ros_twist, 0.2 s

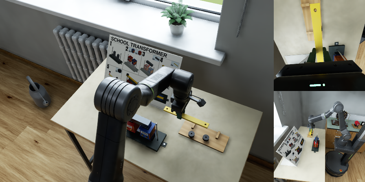R 600 -12 143, 0 0 -100, -100 -9 0, 23. Base. Camera 11 -308 1110, 47 43 -77, 58 -81 -10

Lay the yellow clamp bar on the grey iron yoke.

twist: {linear: {x: -0.116, y: 0.166, z: 0.107}, angular: {x: 0.00, y: 0.00, z: 0.00}}
gripper: {position: 0.000}
cmd_vel: {linear: {x: 0.000, y: 0.000}, angular: {z: 0.00}}
